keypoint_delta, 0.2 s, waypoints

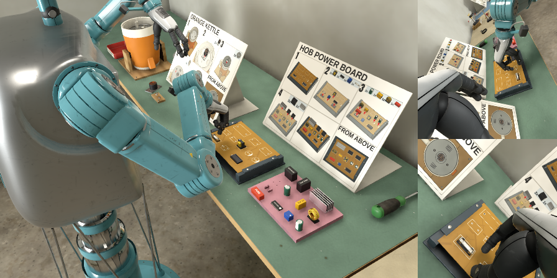R -38 730 1016, -9 99 -7, 81 11 58, 12, tips 15 28 125, 15 66 125, 7 43 74. L -174 546 1246, 0 100 0, -80 0 59, 96, tips 15 12 123, 21 -106 124, 4 -106 125. Base. Camera 808, -5 60 80, 100 8 0

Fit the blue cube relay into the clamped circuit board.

R516500469511499487503500508t500500500i500500500m500500500 L501500499499499500500500501 B500500500
